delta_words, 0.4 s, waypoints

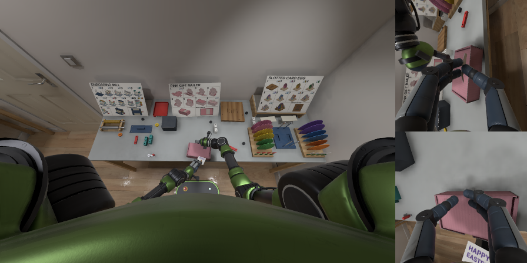R 21 959 361, -33 90 30, 92 37 -12, 13, tips 0 -14 146, 12 13 147, -12 21 150. L 11 918 198, 59 45 66, -8 85 -52, 0, tips 0 9 144, 12 -5 146, -12 -5 145. Base. Head 0 64. Camera 1048, 0 90 43, 100 0 0

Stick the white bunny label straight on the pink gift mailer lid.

R right 34 up 29 near 1 tipaway 0 open 2t500500500i500500500m500501500 L right 4 up 7 away 51 ccw 6 tipleft 4t500496499i500503499m500503499 B500501500 E500500
